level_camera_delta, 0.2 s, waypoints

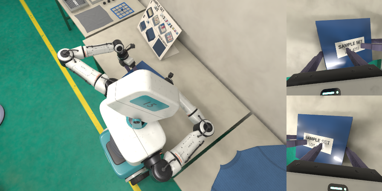R 91 1090 564, -18 93 33, 70 36 -61, 102. L -52 1089 697, 35 92 -17, 65 -37 -67, 101. Base. Camera 1214, 1 90 43, 100 -1 0

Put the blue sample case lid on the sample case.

R504500495502499502514 L495499504498501498514 B500500500
